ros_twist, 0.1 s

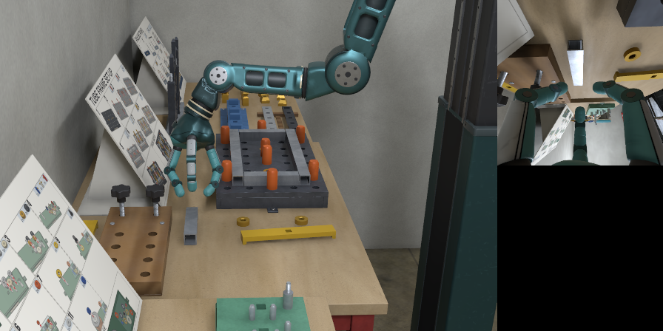R 485 64 48, -2 60 -80, -85 41 32, 47, tips 0 -31 153, 28 16 152, -28 16 152. Base. Camera 425 1305 599, -4 -93 -37, -100 4 1

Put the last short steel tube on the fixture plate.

twist: {linear: {x: -0.002, y: 0.015, z: -0.028}, angular: {x: 0.00, y: 0.00, z: 0.00}}
gripper: {position: 0.047}
thumb: {thumb_x: 0.000, thumb_y: 0.000, thumb_z: 0.000}
index: {index_x: 0.000, index_y: 0.000, index_z: 0.000}
middle: {middle_x: 0.000, middle_y: 0.000, middle_z: 0.000}
cmd_vel: {linear: {x: 0.000, y: 0.000}, angular: {z: 0.00}}
